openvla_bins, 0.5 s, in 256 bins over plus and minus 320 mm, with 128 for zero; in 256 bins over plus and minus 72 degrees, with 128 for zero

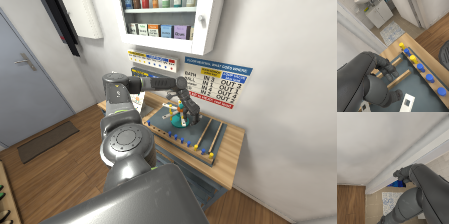R 573 29 9, -1 76 65, 90 -27 33, 96, tips 15 -12 123, 21 106 124, 4 106 125, -13 107 122, -28 104 102. L 121 56 654, -2 79 61, -76 -41 51, 26, tips 15 -26 125, 24 -67 126, 6 -67 125, -10 -41 61, -22 -40 55. Base. Head 65 40. Camera 637, 0 -76 -65

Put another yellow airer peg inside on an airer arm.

128 128 128 128 128 128 255 128 128 128 128 128 128 128 128 128 128 128 128 128 128 128 140 169 117 133 111 113 86 128 129 128 128 127 128 128 127 128 128 128 129 128 128 129 128 128 128 128 128
